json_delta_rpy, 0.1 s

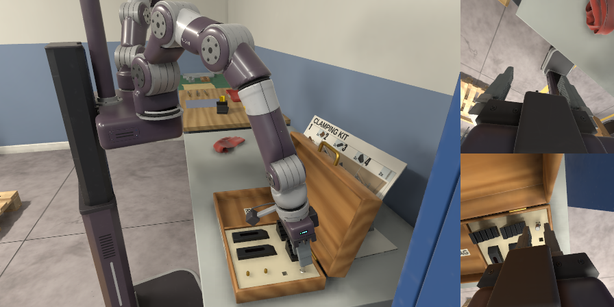R 261 -595 85, 23 -7 -97, -28 -96 0, 28. L 244 410 254, 0 1 -100, 18 -98 -1, 94. Base. Camera -110 -999 572, 39 83 -40, 90 -44 -1

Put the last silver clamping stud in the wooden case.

{"right": {"position": {"x": 4.4, "y": 16.3, "z": 5.5}, "rotation": {"roll": 0.4, "pitch": 1.5, "yaw": 0.0}}}
